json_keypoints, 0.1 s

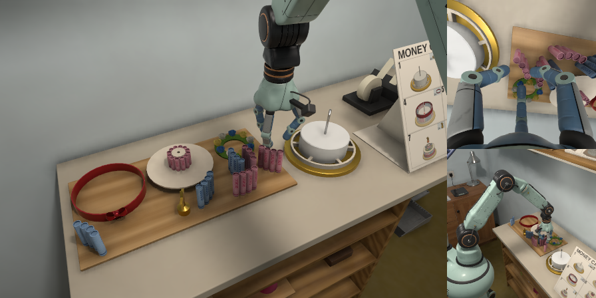R 441 -215 111, 0 -1 -100, 60 80 0, 38, tips 0 -31 146, 22 13 145, -22 13 145. Base. Camera 70 250 552, 59 -50 -63, -66 -75 -3
{"arm": {"points": [440.8, -214.9, 231.4, 423.8, -238.8, 111.4, 458.4, -192.1, 111.3], "thumb": [0.0, -31.3, 145.8], "index": [21.6, 12.5, 145.0], "middle": [-21.6, 12.5, 145.0]}, "base": [0.0, 0.0, 0.000]}

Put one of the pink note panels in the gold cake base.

{"arm": {"points": [440.8, -214.9, 218.4, 422.2, -241.0, 98.4, 460.0, -190.0, 98.3], "thumb": [0.0, -30.2, 146.8], "index": [25.8, 14.5, 146.9], "middle": [-25.9, 14.5, 146.9]}}
